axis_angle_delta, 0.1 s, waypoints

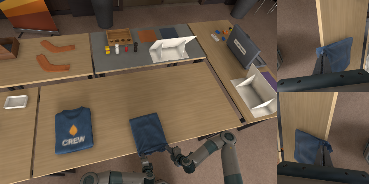R 516 -98 41, 59 12 -79, -80 -1 -60, 4. L 509 101 41, 60 -12 -79, 80 1 60, 4. Base. Camera 412 256 1253, 46 -20 -86, -28 -96 7

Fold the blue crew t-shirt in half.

right position: -0.1 -0.1 -0.3; rotation: -0.46 -0.84 -0.29 0.1; gripper: 0.0
left position: -0.1 -0.1 -0.4; rotation: 0.23 -0.67 -0.70 0.1; gripper: 0.6
base: 0.0 0.0 0.0
